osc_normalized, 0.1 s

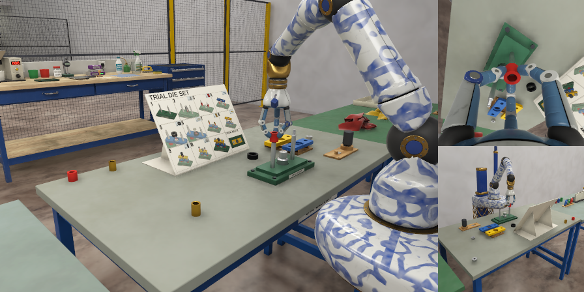R 478 -212 154, -1 0 -100, 99 -15 -1, 23, tips 0 -17 146, 18 11 146, -18 10 146. Base. Camera 17 772 442, 55 -78 -30, -82 -58 1

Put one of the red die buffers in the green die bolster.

[-0.001, 0.002, -0.052, 0.000, 0.000, 0.000, 0.88, 0.000, 0.000, 0.000, 0.000, 0.000, 0.000, 0.000, 0.000, 0.000, 0.000, 0.000, 0.000]
